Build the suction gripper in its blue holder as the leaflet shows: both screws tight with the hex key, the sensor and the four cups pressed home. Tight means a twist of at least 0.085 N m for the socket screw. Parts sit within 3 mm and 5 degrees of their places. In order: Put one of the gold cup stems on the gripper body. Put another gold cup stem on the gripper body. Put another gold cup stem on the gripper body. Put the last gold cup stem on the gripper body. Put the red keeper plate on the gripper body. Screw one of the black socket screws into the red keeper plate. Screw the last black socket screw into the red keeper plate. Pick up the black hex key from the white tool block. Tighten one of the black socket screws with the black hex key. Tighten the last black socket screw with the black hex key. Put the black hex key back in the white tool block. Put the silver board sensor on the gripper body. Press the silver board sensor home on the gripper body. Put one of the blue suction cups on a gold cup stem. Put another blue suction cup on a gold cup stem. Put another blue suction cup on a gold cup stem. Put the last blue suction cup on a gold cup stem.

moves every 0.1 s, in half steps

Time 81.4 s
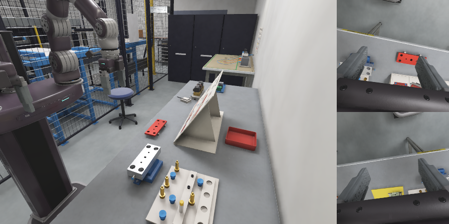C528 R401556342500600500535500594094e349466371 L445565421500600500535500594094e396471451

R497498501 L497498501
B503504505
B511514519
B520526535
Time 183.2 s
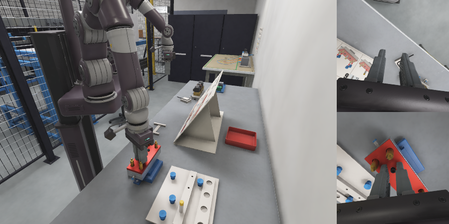C528 R478609362500600500426500567017e460487382 L500571508500600500491500600030e445472510

R497498503500432500500
R497498501500476500500
hold
R498498499498508499500
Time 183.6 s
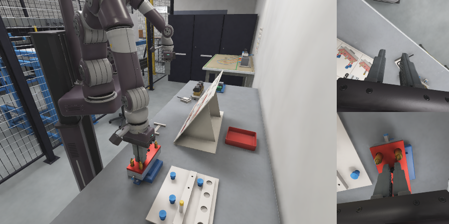C528 R478609362500600500409500541009e460487382 L500571508500600500491500600030e445472510

R498498499500550500500
R497498501500594500500
R497498501500614500500
R499498502500618500500
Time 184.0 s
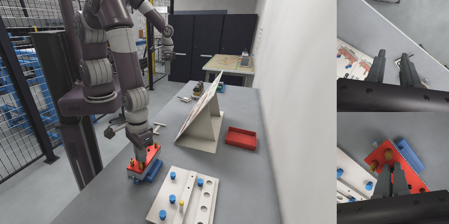C528 R478609362500600500446500584009e460487382 L500571508500600500491500600030e445472510

R499498502500620500500
R497498501500620500500
R497498501500618500500
R499498502500618500500
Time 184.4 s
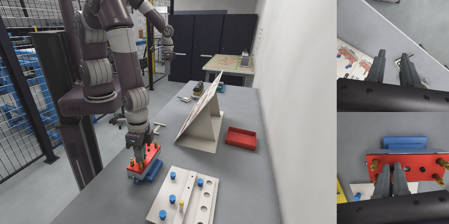C528 R478609362500600500532500595009e460487382 L500571508500600500491500600030e445472510

R499498502500620500500
R499500502500618500500
R499500502501618498500
R499500502501618498500
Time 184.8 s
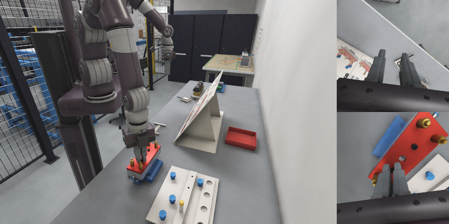C528 R478609362500600500594500535009e460487382 L500571508500600500491500600030e445472510

R499500502500618500500
R499500502500618500500
R499500502498620499500
R499500502498620499500
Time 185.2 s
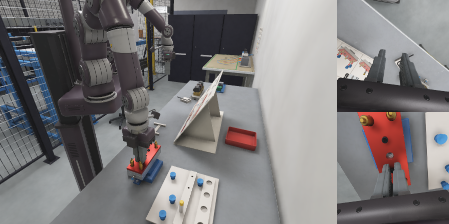C528 R478609362500600500586500449009e460487382 L500571508500600500491500600030e445472510

R499498502501618498500
R499498502501618498500
R499498502500618500500
R499498502500610500500
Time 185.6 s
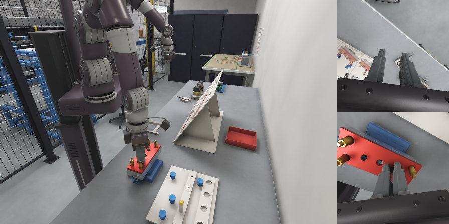C528 R478609362500600500515500401009e460487382 L500571508500600500491500600030e445472510

R499498502498570499500
hold
hold
hold
